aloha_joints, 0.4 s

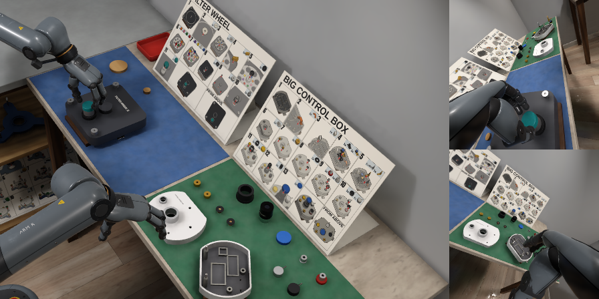R joints 77 120 -62 120 -78 61 -156, 465 -317 1095, 0 0 -100, 100 0 0, 96, tips 17 -13 122, 29 106 123, 6 107 125, -18 107 121. L joints 19 110 -20 135 101 -40 5, 481 261 969, 0 0 -100, -78 63 0, 33, tips 17 -22 123, 26 -71 125, 6 -72 125, -13 -41 66. Torso joints 594. Base. Camera 291 -1117 2180, 30 64 -71, 93 -35 8
[0.340, 1.912, -0.349, 2.351, 1.757, -0.692, 0.088, 0.34, 0.017, -0.022, 0.123, 0.026, -0.071, 0.125, 0.006, -0.072, 0.125, -0.013, -0.041, 0.066, 1.340, 2.096, -1.084, 2.091, -1.358, 1.069, -2.722, 1.00, 0.017, -0.013, 0.122, 0.029, 0.106, 0.123, 0.006, 0.107, 0.125, -0.018, 0.107, 0.121, 0.594, 0.000, 0.000, 0.000]

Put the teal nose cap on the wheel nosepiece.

[0.344, 1.928, -0.344, 2.349, 1.784, -0.690, 0.076, 0.25, 0.017, -0.026, 0.123, 0.025, -0.064, 0.125, 0.006, -0.065, 0.125, -0.013, -0.041, 0.066, 1.340, 2.097, -1.085, 2.091, -1.357, 1.068, -2.723, 1.00, 0.017, -0.013, 0.122, 0.029, 0.106, 0.124, 0.006, 0.107, 0.125, -0.018, 0.107, 0.121, 0.594, 0.000, 0.000, 0.000]
